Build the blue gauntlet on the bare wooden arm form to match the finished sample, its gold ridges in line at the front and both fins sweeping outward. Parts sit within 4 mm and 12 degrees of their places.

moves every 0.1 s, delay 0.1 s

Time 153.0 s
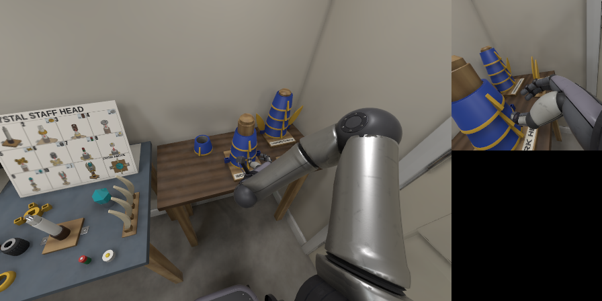C546 R528619354481538590598501520034t513516604i520563605m505562605r492534555e558547305 E485546

hold
B500500501
B500502508
B500504520
B499508535
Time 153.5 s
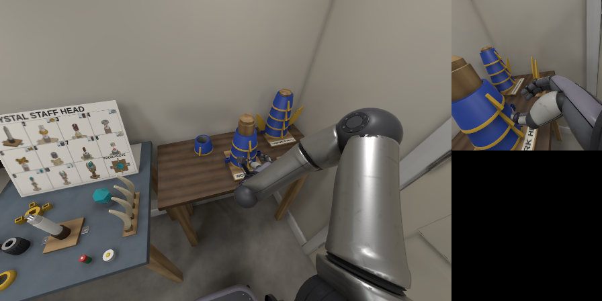C546 R527619354481538590598502520034t513516604i520563605m505562605r492534555e556547305 E485546

B498511548
B498513559
B498514568
B498515573
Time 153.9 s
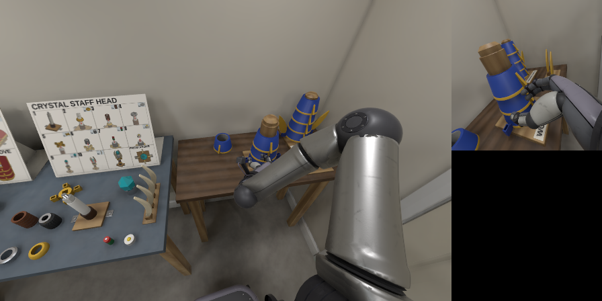C546 R527618354481538590598501520034t513516604i520563605m505562605r492534555e555547306 E485546

B497516575
B497516573
B498515569
B498513561
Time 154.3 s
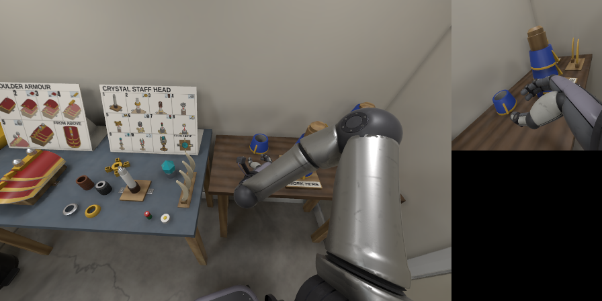C546 R528619354481538590598501520034t513516604i520563605m505562605r492534555e555547306 E485546

B499511551
B499508538
B499505524
hold
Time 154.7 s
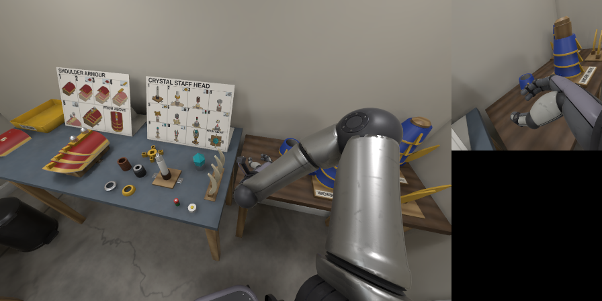C546 R528619354481538590598501520034t513516604i520563605m505562605r492534555e558547305 E485546

hold
hold
hold
hold
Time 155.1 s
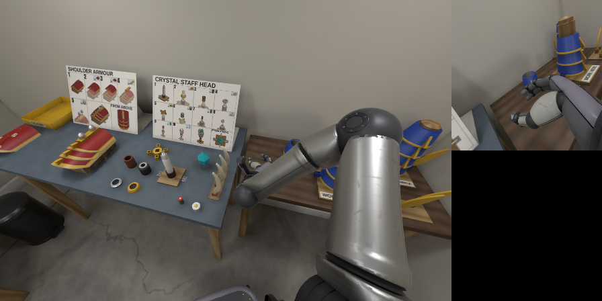C546 R528619354481538590598501520034t513516604i520563605m505562605r492534555e558547305 E485546

R500499500
R504500502500503500500
R509502505500506500500
R515505509499511500500
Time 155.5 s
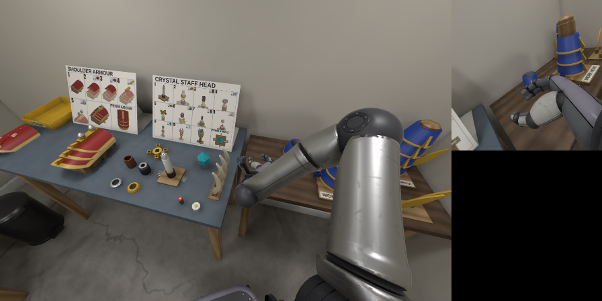C546 R529619355482538591598501519034t513516604i520563605m505562605r492534555e558548305 E485546

R521507512499514500500
R525509515498517499500
R527511516498518499500
R528513518498519499500
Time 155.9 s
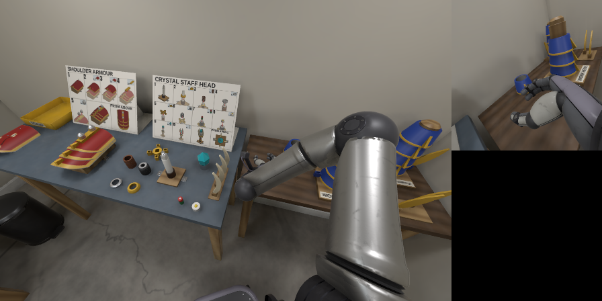C546 R537622359498540592600501501034t513516604i520563605m505562605r492534555e558551306 E485546

R528514518499519500500
R528515518499520500500
R527515518499520500500
R527517518498520500500
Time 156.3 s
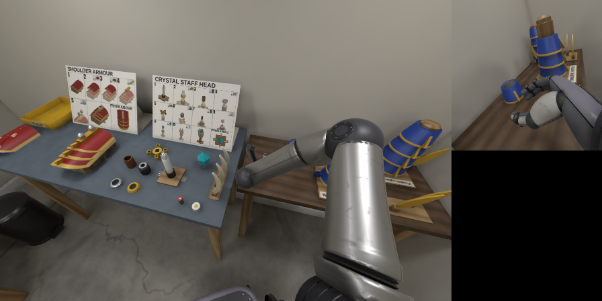C546 R548627366520541589598501478034t513516604i520563605m505562605r492534555e557557309 E485546

R527518519498519500500
R526520519499519500500
R525521519500519500500
R523523518500519500500
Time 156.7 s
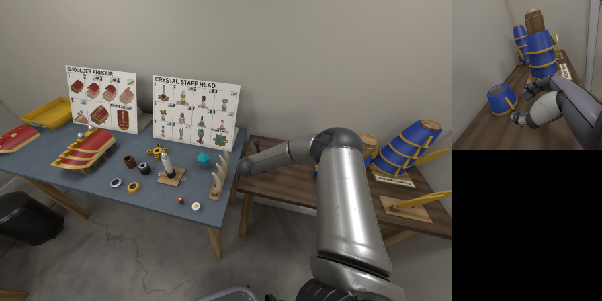C546 R558634372540543581590500455034t513516604i520563605m505562605r492534555e553566312 E485546

R522523517499518501500
R519521516499516501500
R516518514500513500500
R512514510500510500500
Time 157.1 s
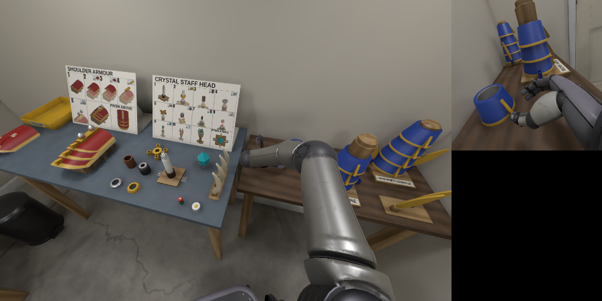C546 R566642378556544570578500437034t513516604i520563605m505562605r492534555e547578313 E485546

R509510506500507500500
R505505503
hold
hold
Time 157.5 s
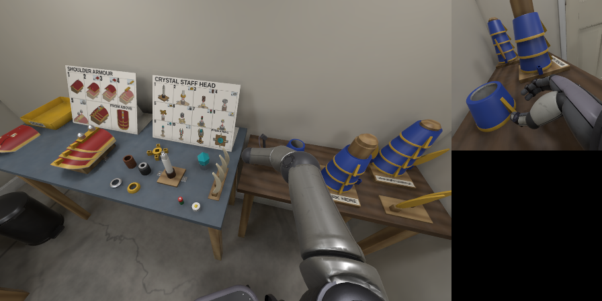C546 R570646380562544565572500431034t513516604i520563605m505562605r492534555e544584313 E485546

hold
R503505504500501500500
R508510509
R512514514500501500500
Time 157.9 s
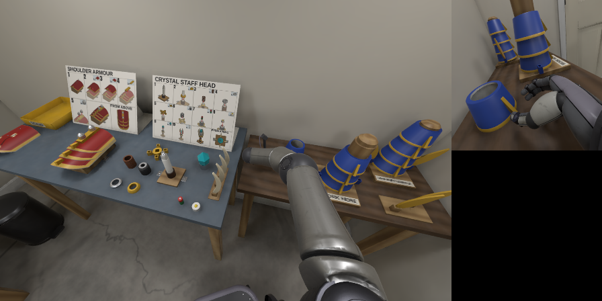C546 R571648382562544564572500430034t513516604i520563605m505562605r492534555e542587313 E485546

R514511515
R510507510
hold
hold
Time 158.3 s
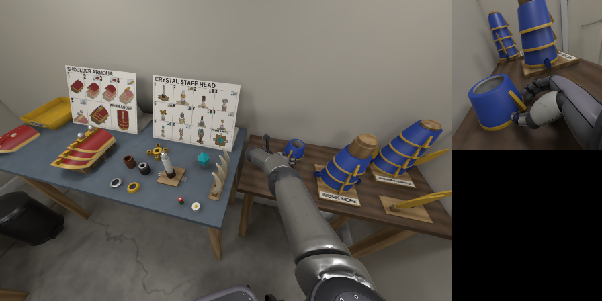C546 R575651386563544564571500430034t513516604i520563605m505562605r492534555e537597311 E485546

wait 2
Rt500505500i500495500m500495500
hold
Ri500495500
Rt500504500i500495500m500495500
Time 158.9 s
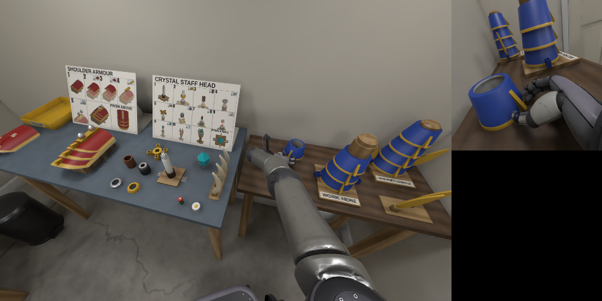C546 R575651386563544564572500430026t513520604i520559605m505558605r492534555e537597311 E485546

Rt500504500i500495500m500495500
Rt500504500i500495500
Rt500504500i500495500m500495500
Rt500504500i500495500m500495500
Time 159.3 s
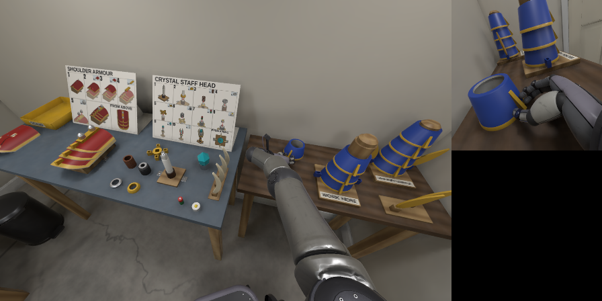C546 R575651386563544564572500430017t513524604i520553605m505553605r492534555e537597311 E485546

Rt500504500i500495500m500495500
Rt500504500i500495500m500495500
Rt500504500i500495500m500495500
Rt500505500i500494500m500495500
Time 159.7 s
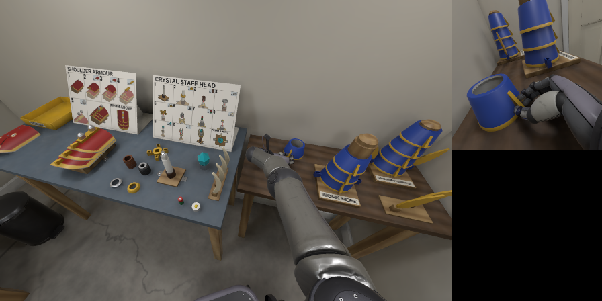C546 R575651386563544564572500430007t513528605i520548606m505547605r492534555e537597311 E485546

Rt500501500i500496500m500499500
Rt501517493i498492496m499493495r500500499
Rt504532483i496486492m499486491r500500497
Rt506541473i495481488m498481487
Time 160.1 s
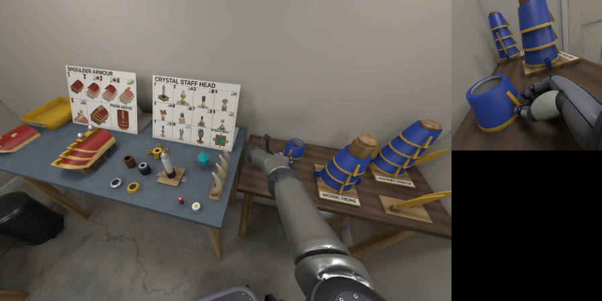C546 R575651386563544564572500430003t513529604i520545606m505545605r492534555e537597311 E485546

Rt506538475
Ri496479489r500500498
R499498499r500500498
R499496499r500500498
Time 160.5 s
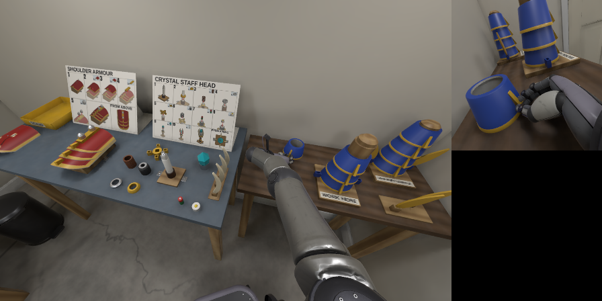C546 R575651386563544564572500430001t512532604i519545605m505546605r492534552e537597311 E485546

R499493498
R499490498m498480487r500500498
R499488498
R500487498
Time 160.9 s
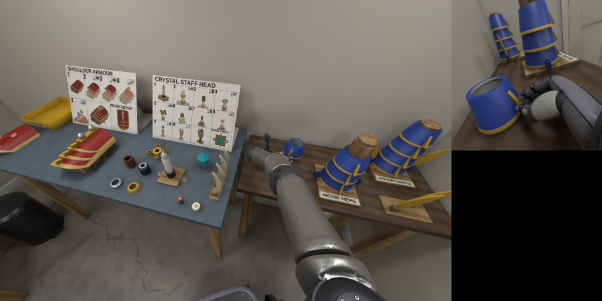C546 R574649386562544564572500430001t513532603i519546605m505546605r492534550e540592312 E485546

R500488498i495478488r500501498
R500489499
R499491499
R499492499
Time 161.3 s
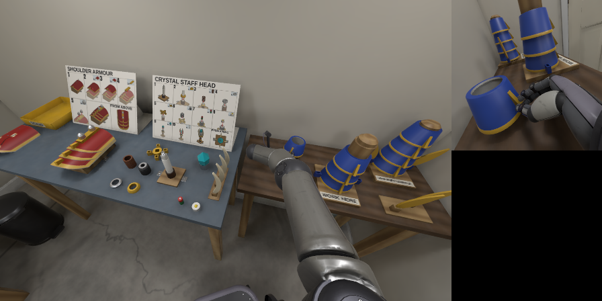C546 R575646386563544564572500430001t513532603i520545605m505546605r492534548e541589313 E485546

Rt506537476r500501499
R500496499
hold
hold
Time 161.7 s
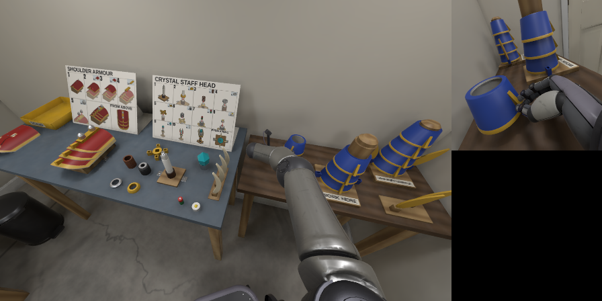C546 R574644386562544564572500430001t513532604i520545605m505546605r492535547e542587313 E485546

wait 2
R500494498
R500490498501500500500
R501484497502499499500
R501480497
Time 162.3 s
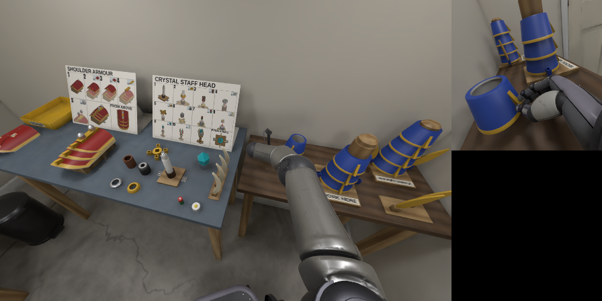C546 R575642385563544565572501430001t513532604i520545605m505546605r492536547e544584313 E485546

R501477496502499500500
R502475496502499500500
R503473495502498500500
R505473494501497499500
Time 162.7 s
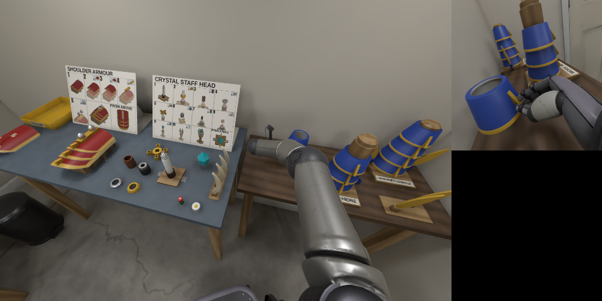C546 R575635384562542567573502432001t513532604i520545605m505546605r492536547e549576313 E485546

R506473493501497500500
R506474492500496500500
R506474491500496500500
R506474490500496500500
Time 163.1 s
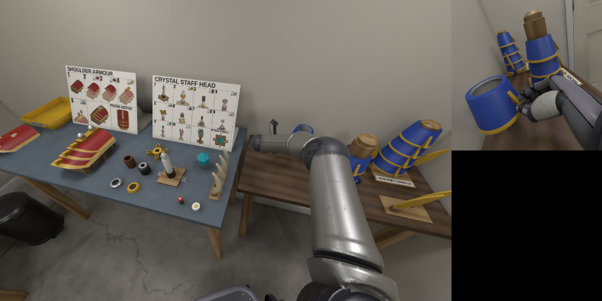C546 R577626382559542570576502435001t513532604i520545605m505546605r492536547e556566311 E485546

R507474490500497500500
R507475489500497500500
R507475489500496499500
R507475489501496499500
